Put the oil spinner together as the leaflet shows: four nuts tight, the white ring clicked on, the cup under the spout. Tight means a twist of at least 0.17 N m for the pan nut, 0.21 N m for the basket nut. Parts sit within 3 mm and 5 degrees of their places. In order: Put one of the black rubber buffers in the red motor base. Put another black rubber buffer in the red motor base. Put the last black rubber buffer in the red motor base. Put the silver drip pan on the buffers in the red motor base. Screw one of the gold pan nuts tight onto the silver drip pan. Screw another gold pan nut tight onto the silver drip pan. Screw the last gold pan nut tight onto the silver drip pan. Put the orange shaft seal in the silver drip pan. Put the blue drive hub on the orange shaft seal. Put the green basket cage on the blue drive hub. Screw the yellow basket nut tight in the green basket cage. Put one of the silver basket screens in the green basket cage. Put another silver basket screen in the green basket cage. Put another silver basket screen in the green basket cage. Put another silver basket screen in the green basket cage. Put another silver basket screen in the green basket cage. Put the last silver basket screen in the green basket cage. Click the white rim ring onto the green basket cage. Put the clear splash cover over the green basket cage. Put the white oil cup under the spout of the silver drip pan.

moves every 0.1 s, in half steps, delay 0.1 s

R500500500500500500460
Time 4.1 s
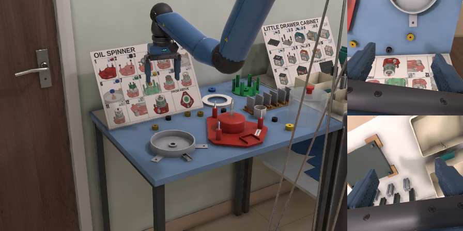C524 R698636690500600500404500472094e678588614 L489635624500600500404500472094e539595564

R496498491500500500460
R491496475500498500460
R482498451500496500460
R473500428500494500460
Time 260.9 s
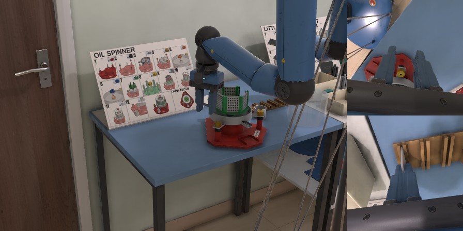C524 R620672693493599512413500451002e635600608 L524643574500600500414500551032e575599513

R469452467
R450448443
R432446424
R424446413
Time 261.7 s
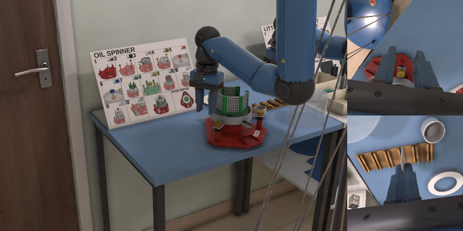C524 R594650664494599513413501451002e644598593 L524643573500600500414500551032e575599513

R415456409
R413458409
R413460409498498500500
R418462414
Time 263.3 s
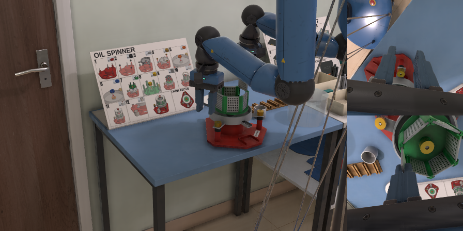C524 R561637629494599512413501450002e640600605 L524643573500600500414500551032e575599513

R500538500
R500542500
R500542498
R500536498
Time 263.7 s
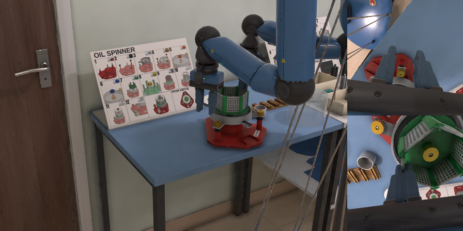C524 R561646629493599512413500450002e642600604 L524643573500600500414500551032e575599513

R500526500
R500514500
hold
hold
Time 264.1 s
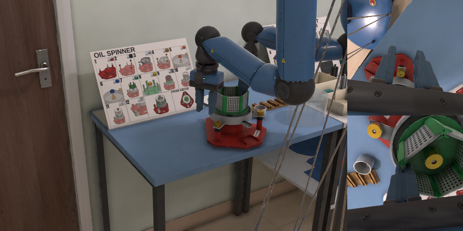C524 R561651629493599512413500450002e643599604 L524643573500600500414500551032e575599513

R500500500500500500515
R500500500500500500509
hold
hold
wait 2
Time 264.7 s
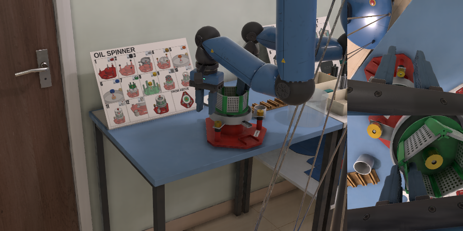C524 R561651629493599512413500450011e643599604 L524643573500600500414500551032e575599513

R500492500
R500476500
R500462502500502498500
R499454506500504498500
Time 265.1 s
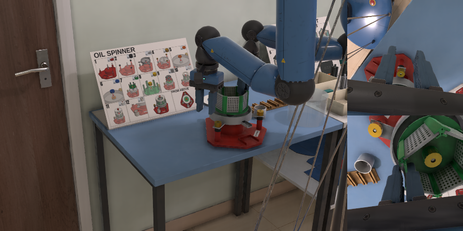C524 R561648629493599512413499450011e643599604 L524643573500600500414500551032e575599513

R495460527500518500500
R491478559498540498500
R489506586493558497529
R486536605493572497500
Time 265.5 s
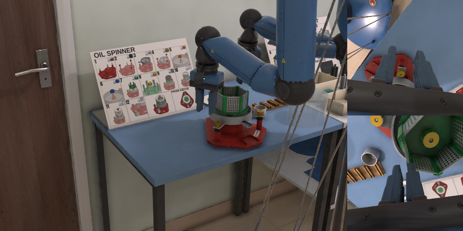C524 R560641636495599512407500464011e637600605 L524643573500600500414500551032e575599513

R485558609494578499500
R486572605494576501500
R489582598494574501500
R490588592495572503500
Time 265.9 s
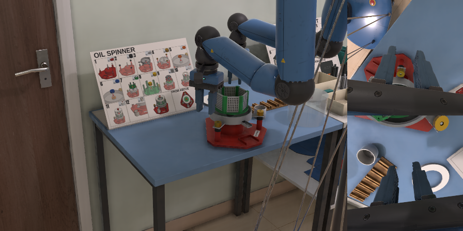C524 R557652659501600506402500519034e624599613 L524643574500600500414500551032e575599513

R489584586495568505500
R489580580497562505500
R490564563498550502500
R494542542498532502500
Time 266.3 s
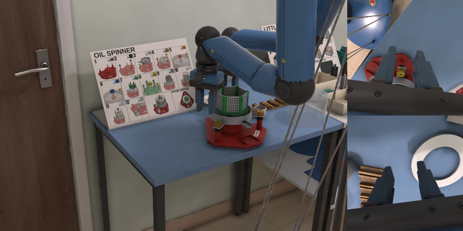C524 R555671678501600501424501565040e613594626 L524643573500600500414500551032e575599513

R496522521500518502500
R499508506
hold
hold
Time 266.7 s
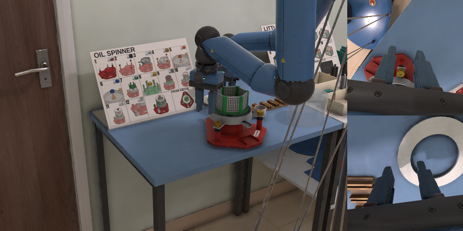C524 R554677684501600499436501577040e608591632 L524643574500600500414500551032e575599513

R500500500500500502500
hold
hold
R500508500
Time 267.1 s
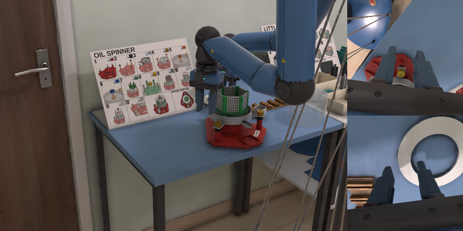C524 R554677684500600500436500577040e609592632 L524643573500600500414500551032e575599513

R500518498
R500528498
R500532500
R500530500
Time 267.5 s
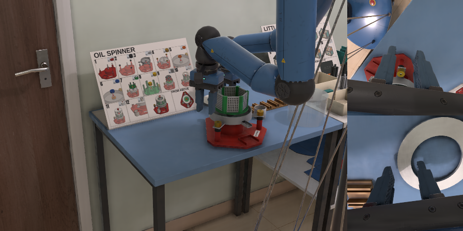C524 R554681684500600500436500577040e607591633 L524643573500600500414500551032e575599513

R500522500
R500510500
hold
hold
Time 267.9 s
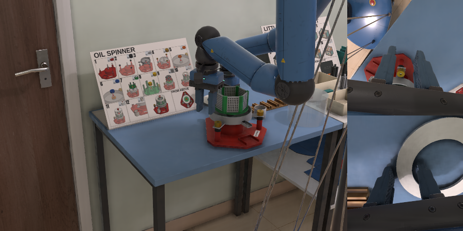C524 R554686684500600500436500577040e605589635 L524643574500600500414500551032e575599513

R502500500500500500460
R500500500
hold
hold
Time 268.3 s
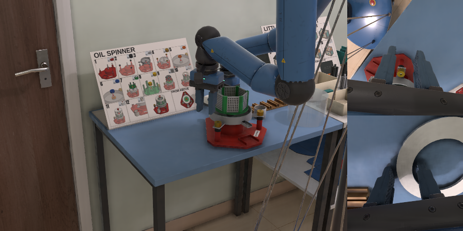C524 R554686684500600500436500577040e605589635 L524643573500600500414500551032e575599513

hold
hold
hold
hold
R500486498
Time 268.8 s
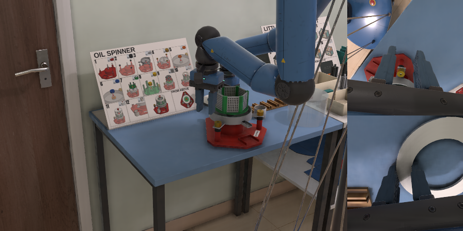C524 R554686684500600500436500577023e605589635 L524643573500600500414500551032e575599513

R501468496500496500500
R506442487498484500500
R507416476496470503500
R509398462495452505500
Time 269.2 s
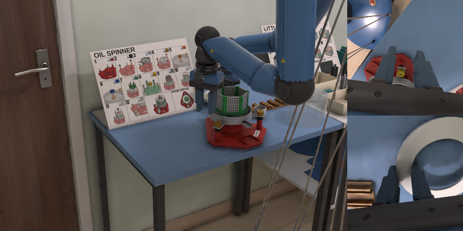C524 R554679683500600499432500574023e609592631 L524643574500600500414500551032e575599513

R508392449493438504500
R506398440492428502500
R505408434492420502500
R504424430494416499500
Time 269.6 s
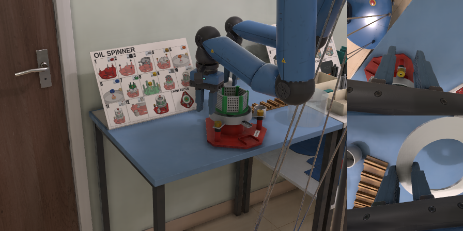C524 R556656672497600495407500538023e617596622 L524643573500600500414500551032e575599513

R504440428498416498500
R502456428500418500500
R502468426500418500500
R502478426502416502500
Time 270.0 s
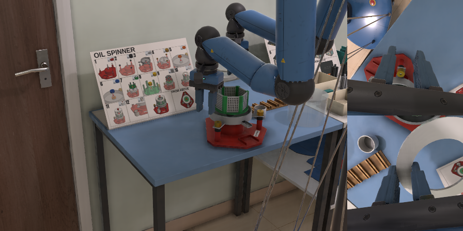C524 R557642657501600493403500476023e621598616 L524643574500600500414500551032e575599513

R500488427505418503500
R499498431505426503500
R499506441505436505500
R500508457503454505500
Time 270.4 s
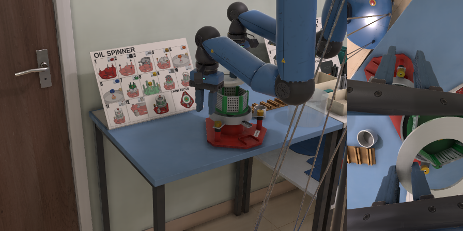C524 R557639641503600498434500425023e626599610 L524643573500600500414500551032e575599513

R499504474501472504500
R500502488
hold
hold
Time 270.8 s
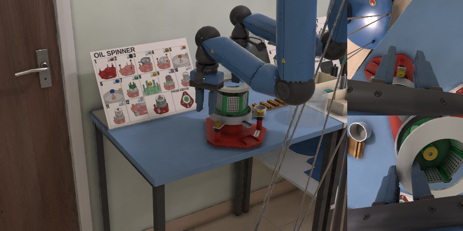C524 R557640634500600500454500411023e630600608 L524643573500600500414500551032e575599513

R500500500500500500500
R500500500
R500508502
R500518502
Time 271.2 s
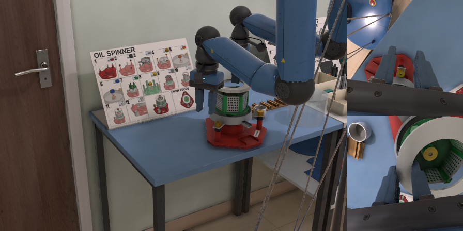C524 R557641635500600500454500411023e630600608 L524643573500600500414500551032e575599513

R502522502
R500520500500498500500
R500518500
R500518500
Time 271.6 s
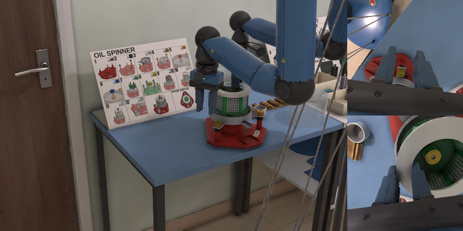C524 R557645635500600500455500411023e631600608 L524643573500600500414500551032e575599513

R500516500
R500514500
R500516500
hold
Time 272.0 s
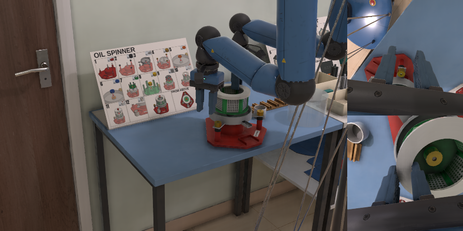C524 R557647635500600500455500411023e631599608 L524643573500600500414500551032e575599513

hold
R502506500
R502500500
R502498500
